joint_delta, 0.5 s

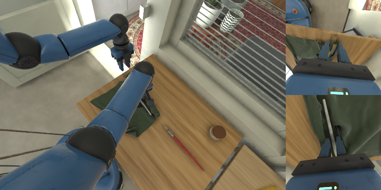R joints -26 26 51 0 -77 -58, 522 1 28, 0 0 -100, -99 11 0, 21. L joints -2 21 67 8 -88 -88, 559 169 75, -1 -14 -99, 100 0 -1, 30. Torso joints 785. Base. Camera 293 -200 679, 35 27 -90, 76 -65 9

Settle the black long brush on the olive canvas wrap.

R500500502500499500479 B500500500
